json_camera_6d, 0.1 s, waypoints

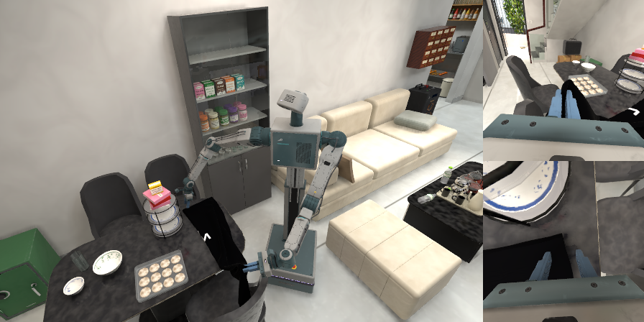R -446 354 1991, -16 89 43, -48 -45 75, 46. L 19 524 1192, -96 27 10, -7 -54 84, 6. Camera 2162, -8 -83 -55
{"right": {"position": [-0.446, 0.354, 1.991], "rotation": [-0.861, 0.082, -0.502, -0.481, -0.451, 0.752], "gripper": 0.046}, "left": {"position": [0.019, 0.524, 1.192], "rotation": [-0.281, -0.795, -0.538, -0.065, -0.543, 0.837], "gripper": 0.006}}

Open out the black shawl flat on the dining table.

{"right": {"position": [-0.445, 0.353, 1.991], "rotation": [-0.860, 0.081, -0.503, -0.482, -0.452, 0.751], "gripper": 0.046}, "left": {"position": [0.020, 0.524, 1.191], "rotation": [-0.279, -0.795, -0.539, -0.071, -0.542, 0.837], "gripper": 0.007}}
